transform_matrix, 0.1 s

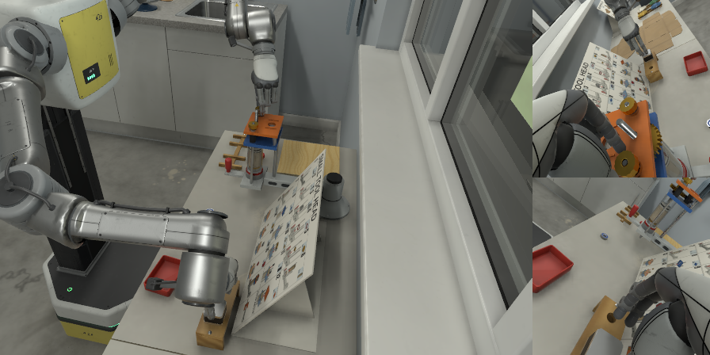R 618 -498 122, -1 0 -100, -1 100 0, 58, tips 13 14 134, 26 87 136, 7 88 136, -11 43 71. L 597 43 291, 1 1 -100, -38 92 0, 19, tips 15 -26 134, 16 -75 136, 7 -47 80, -11 -44 71. Base. Camera 779 -954 816, -12 78 -61, 98 19 5
right matrix: -1.000 -0.014 -0.009 0.618 -0.014 1.000 -0.005 -0.498 0.009 -0.005 -1.000 0.122; gripper: 0.058; thumb: 0.013 0.014 0.134; index: 0.026 0.087 0.136; middle: 0.007 0.088 0.136; ring: -0.011 0.043 0.071
left matrix: -0.925 -0.381 0.005 0.597 -0.381 0.925 0.005 0.043 -0.007 0.003 -1.000 0.291; gripper: 0.019; thumb: 0.015 -0.026 0.134; index: 0.016 -0.075 0.136; middle: 0.007 -0.047 0.080; ring: -0.011 -0.044 0.071
base: 0.000 0.000 0.000

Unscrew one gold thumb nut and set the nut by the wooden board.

right middle: 0.007 0.087 0.136; ring: -0.011 0.044 0.070
left matrix: -0.990 -0.142 0.001 0.596 -0.142 0.990 0.008 0.042 -0.002 0.008 -1.000 0.291; thumb: 0.014 -0.027 0.134
